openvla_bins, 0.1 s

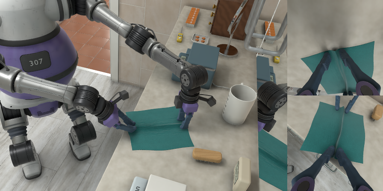R -45 111 970, 65 48 59, 18 66 -73, 6. L 147 97 1008, -7 75 66, 18 66 -73, 26. Camera 1599, 7 -74 -66

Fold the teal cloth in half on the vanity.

128 129 128 128 128 128 2 127 128 128 128 129 128 41
